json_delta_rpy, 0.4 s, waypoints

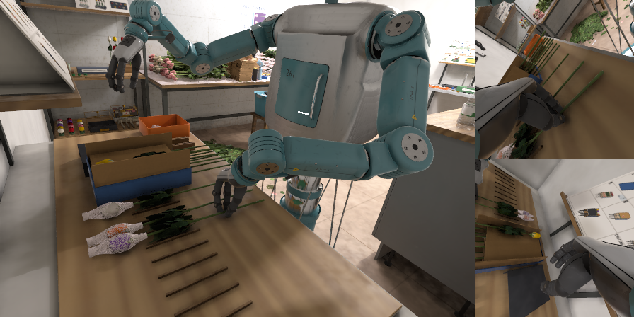R 612 -213 1057, 9 -11 -99, 76 65 0, 41, tips 15 19 124, 22 75 126, 4 75 125. L 486 168 830, 14 -1 -99, 0 100 -1, 2, tips 15 -36 124, 21 -52 126, 4 -54 126. Base. Camera 767 604 1219, -51 -74 -43, -84 54 7

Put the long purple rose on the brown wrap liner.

{"right": {"position": {"x": 0.2, "y": -0.1, "z": 0.0}, "thumb": {"thumb_x": 0.2, "thumb_y": 0.5, "thumb_z": 0.0}, "index": {"index_x": -0.1, "index_y": -0.7, "index_z": 0.0}, "middle": {"middle_x": 0.1, "middle_y": -0.8, "middle_z": -0.1}}, "left": {"position": {"x": -0.9, "y": -1.6, "z": 32.5}, "rotation": {"roll": 0.2, "pitch": -7.8, "yaw": 0.0}, "grip": 0.00, "thumb": {"thumb_x": 1.9, "thumb_y": -19.0, "thumb_z": -6.9}, "index": {"index_x": -1.1, "index_y": 11.9, "index_z": -6.0}, "middle": {"middle_x": 1.0, "middle_y": 4.3, "middle_z": -3.1}}, "base": {"forward": 0.1, "left": 0.6, "turn_left": 0.0}}
